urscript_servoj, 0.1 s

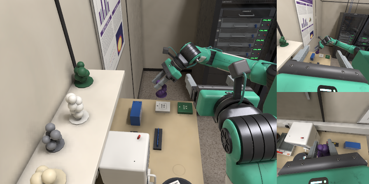R joints 73 48 -48 119 -121 87 42, 629 -201 513, 70 23 -67, 31 -95 0, 33. L joints 86 41 -19 102 -61 79 -10, 479 179 829, 16 -97 -20, -98 -14 -11, 91. Torso joints 853. Camera 581 615 1158, 12 -75 -65, -99 -12 -5
servoj([1.2679, 0.8308, -0.8326, 2.0826, -2.1130, 1.5111, 0.7272]) # right
rq_move(180) # right
servoj([1.5005, 0.7146, -0.3340, 1.7744, -1.0709, 1.3711, -0.1781]) # left
rq_move(44) # left
set_torso([0.853])

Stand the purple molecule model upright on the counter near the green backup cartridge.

servoj([1.1424, 0.9483, -0.8163, 2.1484, -2.1385, 1.4084, 0.7131]) # right
rq_move(201) # right
